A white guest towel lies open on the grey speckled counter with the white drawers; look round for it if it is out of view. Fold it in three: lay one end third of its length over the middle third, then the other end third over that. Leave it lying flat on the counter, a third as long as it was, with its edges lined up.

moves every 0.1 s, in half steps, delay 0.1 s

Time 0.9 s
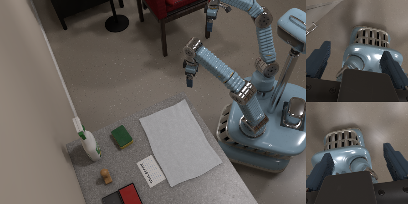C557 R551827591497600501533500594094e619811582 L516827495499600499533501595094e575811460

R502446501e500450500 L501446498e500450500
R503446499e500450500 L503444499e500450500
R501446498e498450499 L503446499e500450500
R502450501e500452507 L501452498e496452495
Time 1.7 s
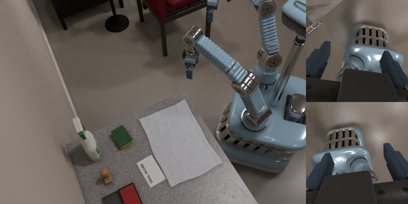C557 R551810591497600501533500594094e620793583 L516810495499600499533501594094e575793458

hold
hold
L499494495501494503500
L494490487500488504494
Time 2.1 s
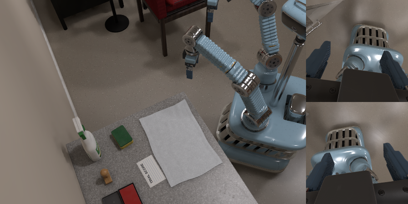C557 R551810591497600501533500594094e619793583 L516810495499600499533501594094e575793458

L490486478500482504500
L487482474499480506494e501498505
L484482468500476507500
L481480464500474509495
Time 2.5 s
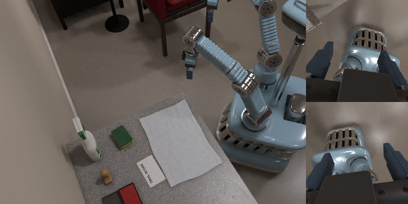C557 R551810591497600501533500594094e619793583 L514809492496600499523502597085e575793458

L479482460500470509500
L478482458500468509495
L477484455500466509500
L476486454500468509495
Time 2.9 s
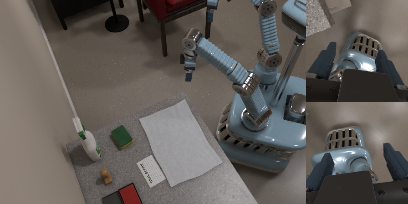C557 R551810591497600501533500594094e620793583 L510805483490600497502503600075e575793457

L474488453499468511500
L472490452499468511496
L475490451499468511500
L476492454500470509497
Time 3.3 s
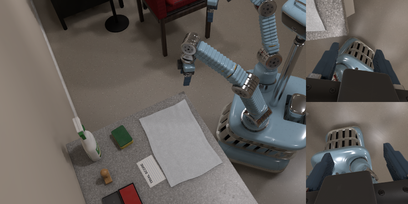C557 R551810591497600501533500594094e620793583 L505804476486599495483503599066e574793456

L478496458500474509500
L481498461499476506497
L485498466499480506500
L489498471500484504500
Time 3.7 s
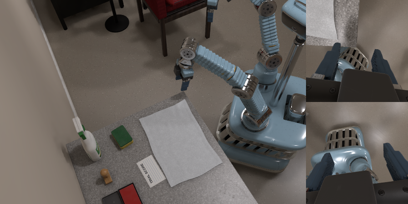C557 R551810591497600501533500594094e620793583 L500803466482598491464502593060e573794455

L495498481500490504500
hold
hold
L502496501
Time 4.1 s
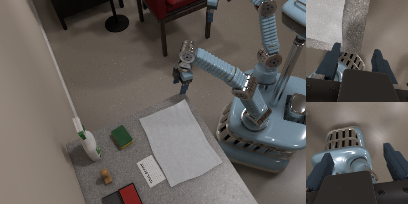C557 R551810591497600501533500594094e620793583 L499803463480598490458501591060e573794454

hold
hold
L494496490
L485498478500500500497
L474498465500500500507
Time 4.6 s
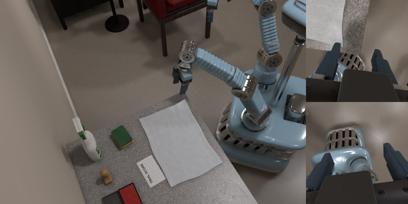C557 R551810591497600501533500594094e619793583 L498803462480598490458501591060e573794454

L469500457500500500507
L467502453
L466506451499500502497
L464508450
